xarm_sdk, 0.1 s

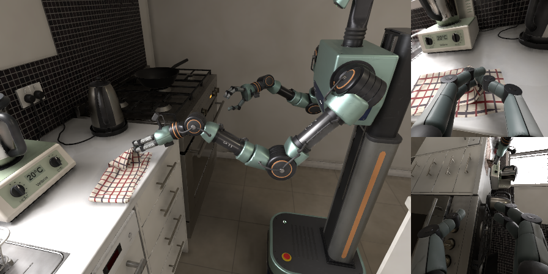R 498 -142 979, 71 66 -26, 19 18 97, 52, tips 0 -35 146, 12 34 147, -12 34 147. L 769 316 973, 91 17 -37, 10 -97 -21, 0, tips 0 1 141, 12 2 142, -12 -7 146. Camera 345 1008 1432, 20 -85 -49, -97 -22 -2
right.set_servo_cartesian([497.9, -142.0, 979.5, 105.2, -0.1, 133.0])
right.set_gripper_position(350)
right.move_thumb(0.0, -34.9, 145.9)
right.move_index(11.5, 34.1, 146.8)
right.move_middle(-11.5, 34.1, 146.6)
left.set_servo_cartesian([769.3, 316.0, 973.0, -150.5, -65.1, -21.2])
left.set_gripper_position(0)
left.move_thumb(0.0, 1.2, 141.0)
left.move_index(11.5, 2.4, 141.6)
left.move_middle(-11.5, -6.6, 146.0)

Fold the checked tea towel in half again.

right.set_servo_cartesian([497.9, -141.9, 979.5, 105.2, -0.1, 133.0])
right.set_gripper_position(352)
right.move_thumb(0.0, -35.1, 145.9)
right.move_index(11.5, 34.0, 146.8)
right.move_middle(-11.5, 34.0, 146.7)
left.set_servo_cartesian([767.6, 310.4, 968.7, -146.5, -63.0, -24.4])
left.move_thumb(0.0, -19.3, 127.1)
left.move_index(11.5, 14.5, 134.5)
left.move_middle(-11.5, 15.7, 133.4)
